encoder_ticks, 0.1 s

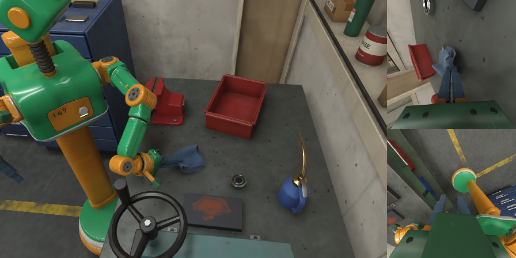R joints 130 68 -89 116 -52 110 -42, 261 -210 186, -2 14 -99, -98 -17 0, 30. L joints 96 3 -124 70 -97 108 61, 406 212 33, 3 81 -59, -2 -59 -81, 3. Torso joints 740. Camera 876 -102 771, -54 44 -72, 64 77 0
3524,2820,1034,3370,1458,3298,1574,30,3142,2078,632,2842,942,3281,2739,3,740

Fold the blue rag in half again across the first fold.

3524,2820,1034,3370,1458,3297,1573,30,3120,2043,645,2800,949,3276,2739,0,740
